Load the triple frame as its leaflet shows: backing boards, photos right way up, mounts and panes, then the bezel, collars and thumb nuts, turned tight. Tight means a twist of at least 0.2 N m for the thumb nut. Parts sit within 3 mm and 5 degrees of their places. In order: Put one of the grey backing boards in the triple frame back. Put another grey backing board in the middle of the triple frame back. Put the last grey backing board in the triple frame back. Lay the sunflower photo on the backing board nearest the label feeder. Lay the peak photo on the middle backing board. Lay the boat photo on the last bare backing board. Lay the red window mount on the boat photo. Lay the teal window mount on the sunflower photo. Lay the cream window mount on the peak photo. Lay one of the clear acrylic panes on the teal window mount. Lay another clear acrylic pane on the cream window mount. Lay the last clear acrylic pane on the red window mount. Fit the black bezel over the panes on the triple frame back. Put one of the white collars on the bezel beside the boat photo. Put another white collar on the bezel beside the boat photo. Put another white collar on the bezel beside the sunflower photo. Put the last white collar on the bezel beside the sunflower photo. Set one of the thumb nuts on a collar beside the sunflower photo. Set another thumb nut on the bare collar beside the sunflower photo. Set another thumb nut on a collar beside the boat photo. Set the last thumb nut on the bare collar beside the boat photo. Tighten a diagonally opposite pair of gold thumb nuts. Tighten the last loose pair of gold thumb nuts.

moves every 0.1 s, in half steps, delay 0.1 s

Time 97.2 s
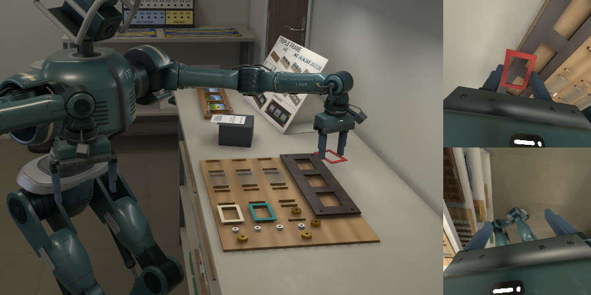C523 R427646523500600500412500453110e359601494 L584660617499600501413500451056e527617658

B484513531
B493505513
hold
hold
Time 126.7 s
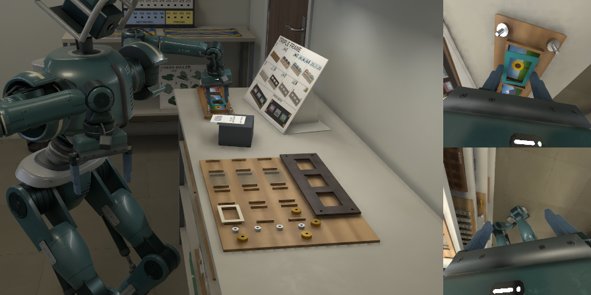C523 R433646531500600500416500446110e369602499 L502669757507597525402511485056e422609748

L502510495
L501510497
L500508500503500501500
L499506503506500503500
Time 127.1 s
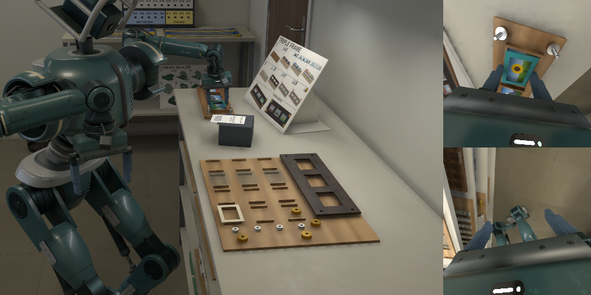C523 R433646531500600500416500446110e369602499 L502671756507597525402511485056e423609748

L496504502509500509500
L496508502508500514500
L496510500504500516500
L497510499500502513500
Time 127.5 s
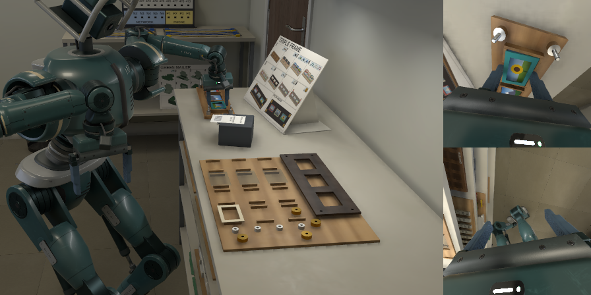C523 R433646531500600500416500446110e369602499 L502672756502596529401506486056e426607748

hold
hold
L499508498
L499508498497500504500
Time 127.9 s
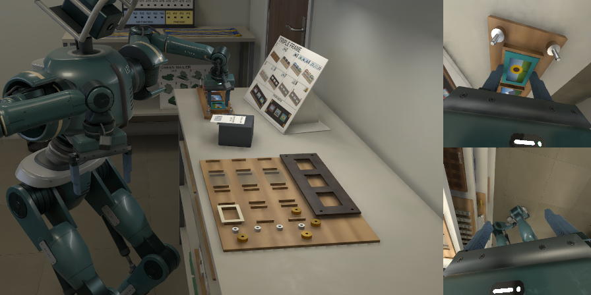C523 R432646531500600500416500446110e369602499 L502672756497595531401502486056e429606749

hold
L499506498
L499498498
L498490496
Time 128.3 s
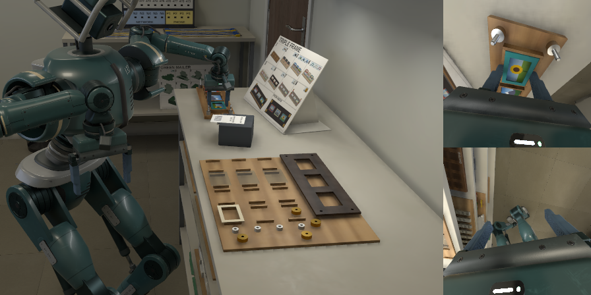C523 R432646531500600500416500446110e369602499 L502672756497595531401501486056e429606749

L498486496496500497500
L499490498495500491500e480512497
L502496499496500488500
L500498500496500488500
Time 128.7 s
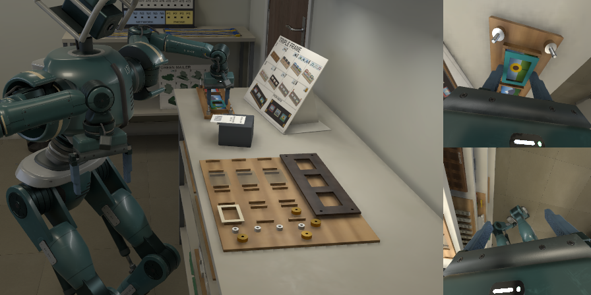C523 R433646531500600500416500446110e369602499 L502670755499596528401503486056e427607749

L500498500494500489500
L500498500495500491500
hold
hold
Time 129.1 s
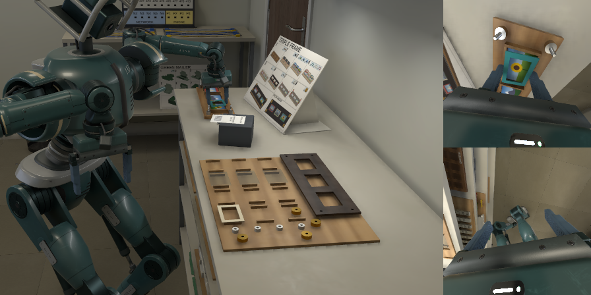C523 R433646531500600500416500446110e369602499 L502670755506597525401510486056e423609748

hold
L501502502
L502506504499498498500
L502508504
L499510503500500500500
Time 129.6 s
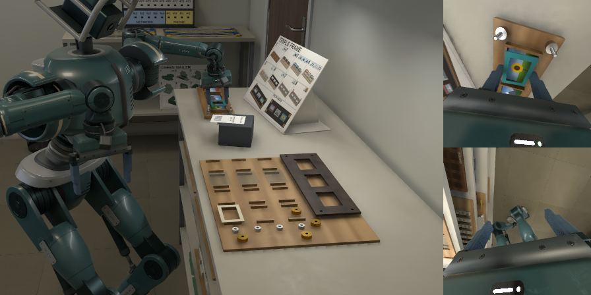C523 R433646531500600500416500446110e369602499 L502670756507597525402510485056e423609748

L499508503504500500500
L499506503508500502500
L498504501508500507500
L497506499506500515500
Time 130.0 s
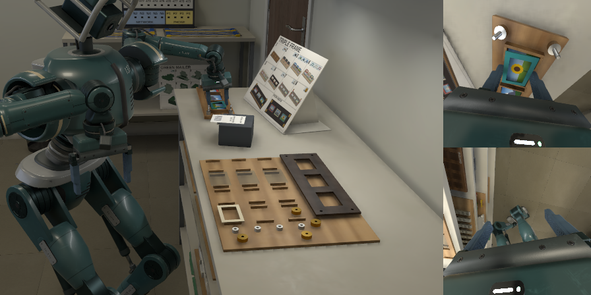C523 R433646531500600500416500446110e369602499 L502672756506596527402511485056e423609748

L499506498501500515500
L502504499500500513500
L502502499499500507500
hold
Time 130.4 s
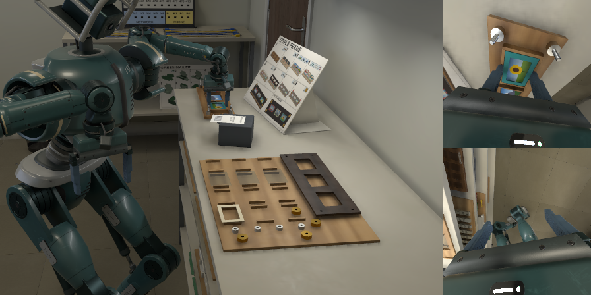C523 R433646531500600500416500446110e369602499 L502673756497595530401501486056e429607749

hold
L500504500
L500506500500500500514
L500506500500500500508
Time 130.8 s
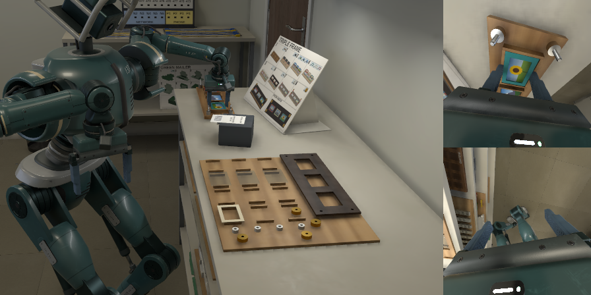C523 R433646531500600500416500446110e369602499 L502673756496595529401500486056e430606749

hold
hold
L500496500
L500486500e496504500
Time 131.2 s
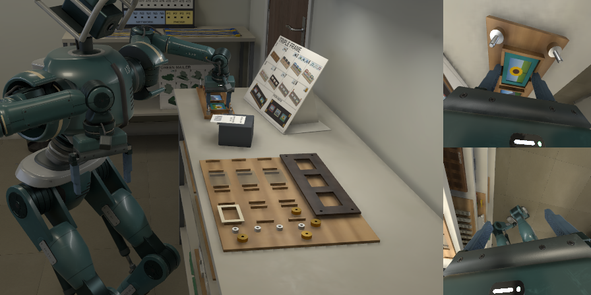C523 R433646531500600500416500446110e369602499 L502674756496595529401500486064e430607749

L499472498e493500499
L499450498e495494498
L502432495e499488498
L507418478e509488500
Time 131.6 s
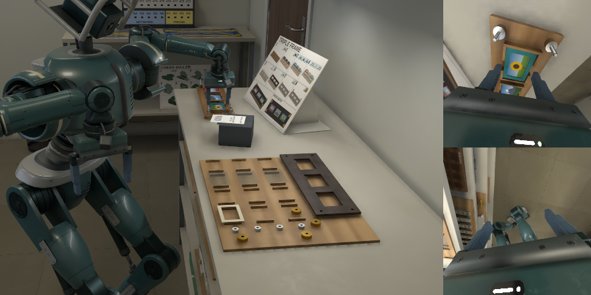C523 R433646531500600500416500446110e369602499 L502668756496595529401500486064e429606749

L512416455500500500508e522490502
L519434426497500499500e535476502
L525458403496500500500e545452499
L528482387494500501500e560454497
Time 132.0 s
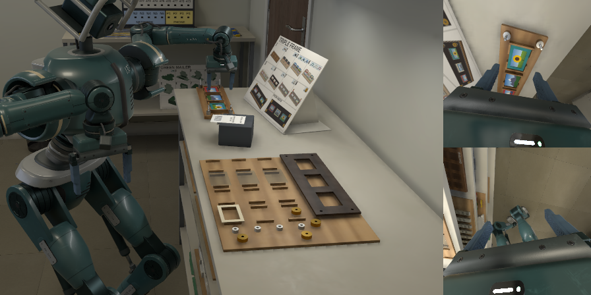C523 R433646531500600500416500446110e369602499 L504651747497596529401501485072e432603749

L531494384e567464498
L528500387495500498500e574476494
L526502388493498499500e581496495
L529502389493498499500e594528497
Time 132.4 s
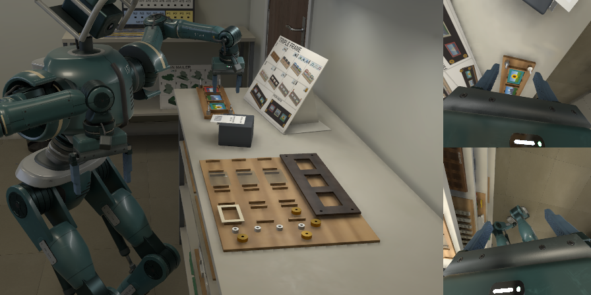C523 R433646531500600500416500446110e369602499 L510649723496596526401500486072e446595748

L533502387495500498500e611548491
L530502386495500498500e616552479
L524500388496500500500
L522500388496500500500
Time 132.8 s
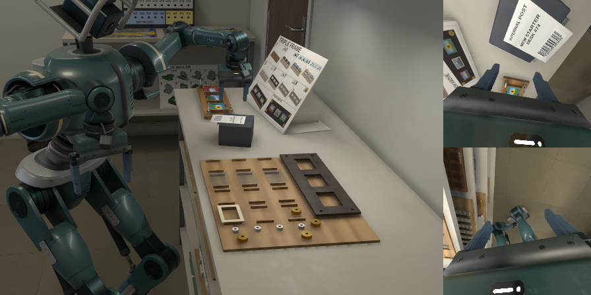C523 R433646531500600500416500446110e369602499 L515649700497597522401501485072e468603745

L519500392496500500500
Re501500502 L511500415496500500500e580538450
Re498500501 L506500443e546508467
L503498460497500499500
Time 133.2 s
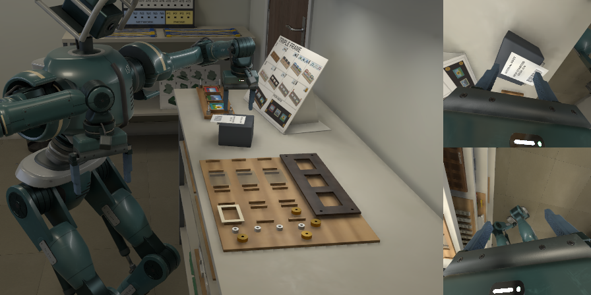C523 R433646531500600500416500446110e369602499 L519649678496598520401499485072e490614734

L502500461497500499500
L502502461
L501502456497500499500
L499500430
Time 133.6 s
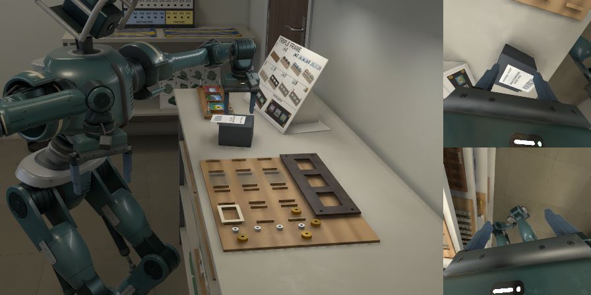C523 R433646531500600500416500446110e369602499 L519649669497598518401500485072e496614729

L494498404496500500500e563498430
Re500500500 L493496386495500498500e562482417
L491494382495500498500e556468413
L490498380495500498500e548454408
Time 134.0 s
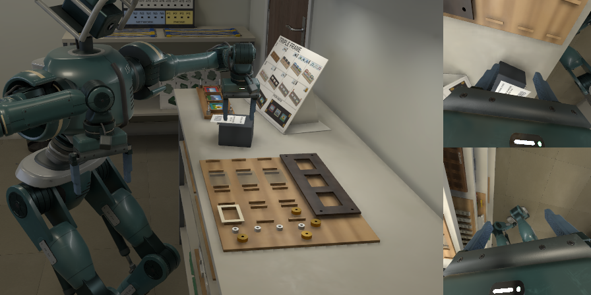C523 R433646531500600500416500446110e369602499 L518649651498599516401500485072e508614715

L490500379495500498500e540452406
L493502377493498499500e534462398
L495506376
L498508377494500501500
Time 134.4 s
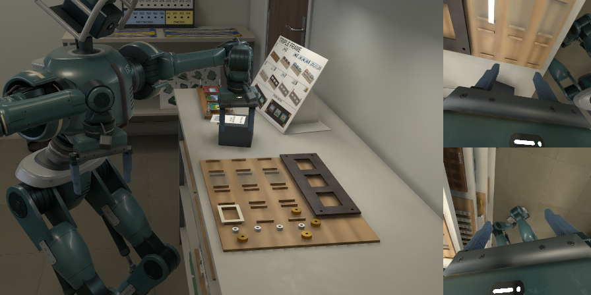C523 R433646531500600500416500446110e369602499 L516648626498599513401500484072e517605694

L498508381493500499500
L499504383
L500502385495500498500
L500498386493500499500
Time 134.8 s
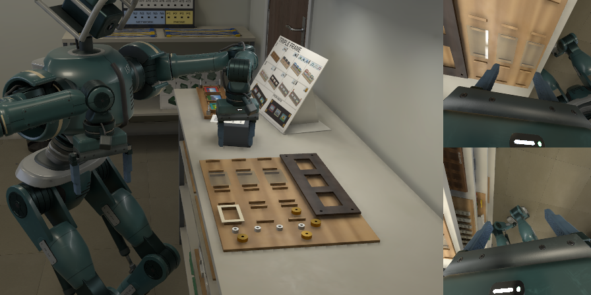C523 R433646531500600500416500446110e369602499 L515650601498600510401500484072e519604671

L499496387493500499500
L495498385493500499500
L491506382495500498500
L491522385493500499500
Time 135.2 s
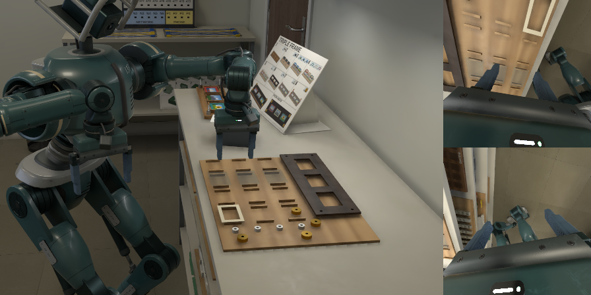C523 R433646531500600500416500446110e369602499 L514649577499600506401500483072e516603649

L493540390492500498500
L498568415
L497588440
L499586469
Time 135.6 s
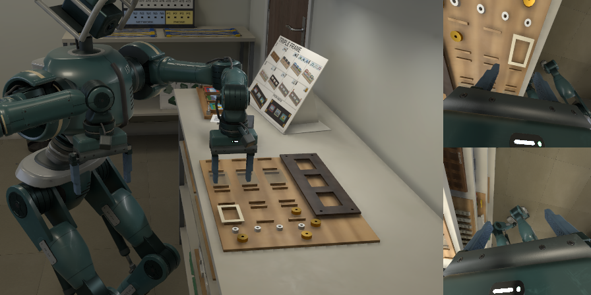C523 R433646531500600500416500446110e369602499 L512657555500600503401500483072e506607629

L503568489
L504540500
hold
L500502500
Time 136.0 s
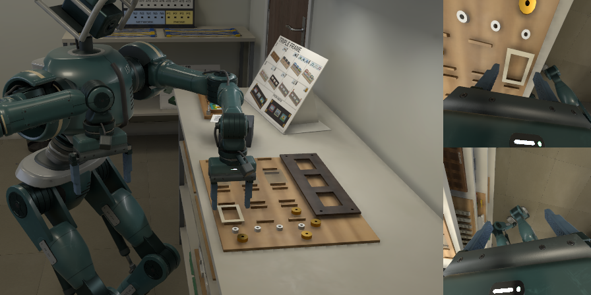C523 R433646531500600500416500446110e369602499 L512671551500600502401500483072e504614625

hold
L500502500
L501514502
L502526504500502500500
L502524504
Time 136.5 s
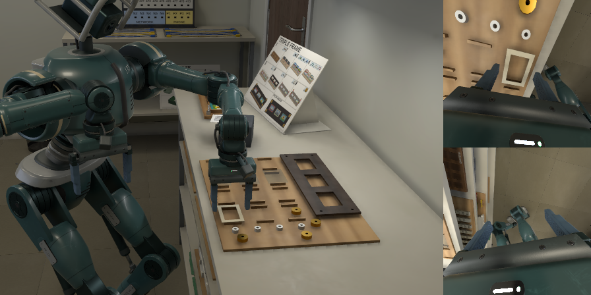C523 R433646531500600500416500446110e369602499 L512672551500600502401500483072e504614626

L499514503
hold
hold
hold
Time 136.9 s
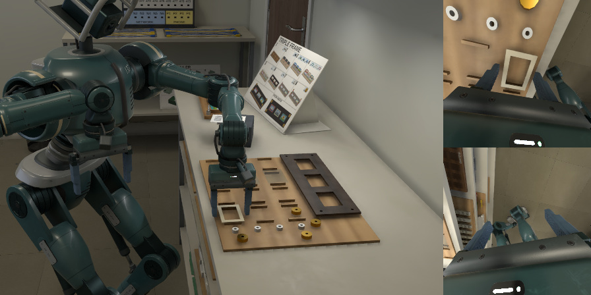C523 R433646531500600500416500446110e369602499 L512676551500600502401500484072e505616626

L500500500500500500475
hold
hold
hold
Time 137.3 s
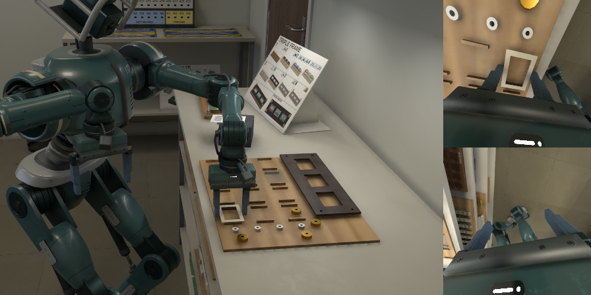C523 R433646531500600500416500446110e369602499 L512676551500600502401500484057e505616626

hold
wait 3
L500470500
L502436504
L500408521
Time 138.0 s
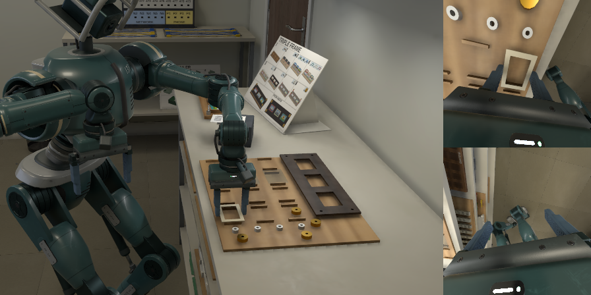C523 R433646531500600500416500446110e369602499 L512674551500600502401500484056e505615626

L498402542
L505412568
L511434589
L513460604500500500500
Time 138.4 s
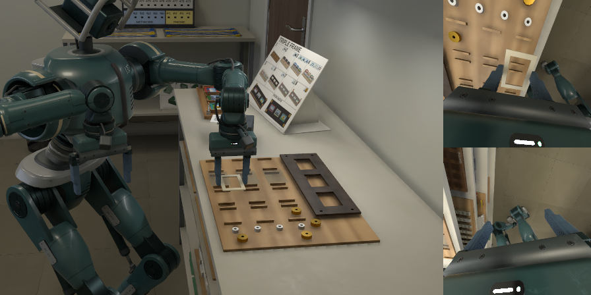C523 R432646531500600500416500446110e369602499 L512655559500600501401501484056e509606634

L511482610
L509496615
L508500616502500499500
L504502614
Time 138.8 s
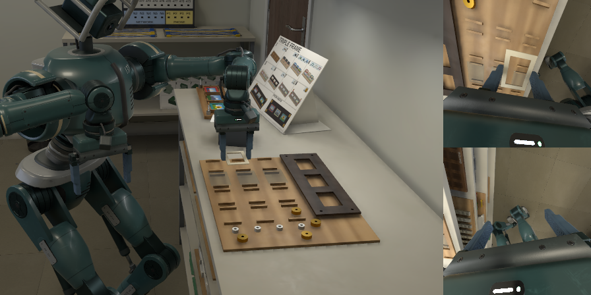C523 R433646531500600500416500446110e369602499 L515649581501600501401501484056e518604656

L500502611500500500500
L503504612500500500500
L507504614e486504618
L505504615502500499500
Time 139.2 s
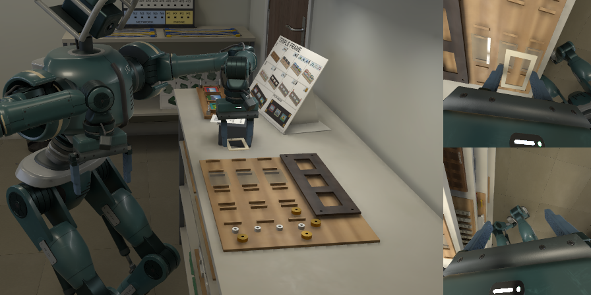C523 R433646531500600500416500446110e369602499 L516649605502600500401502484056e519605680

L502502614
L505500615500500500500
L507498614500500500500
L509500615
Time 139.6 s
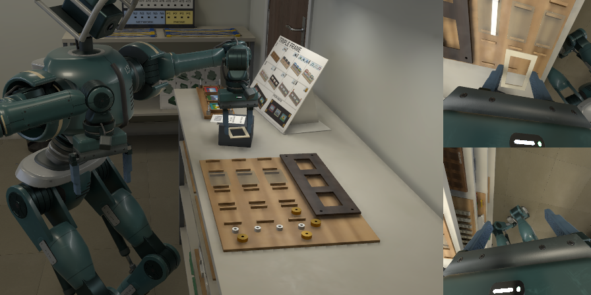C523 R433646531500600500416500446110e369602499 L517649629503600500401503484056e513607704

L511500614501500497500
L508500613
L505500615
L500500611500502500500
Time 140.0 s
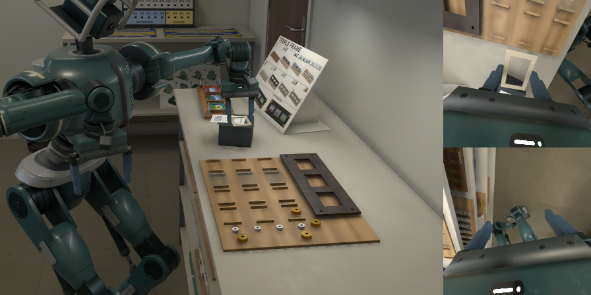C523 R433646531500600500416500446110e369602499 L520649653505600499401505484056e499610725

L498500610499502498500
L493500610
L491502614
L488502613e399520540
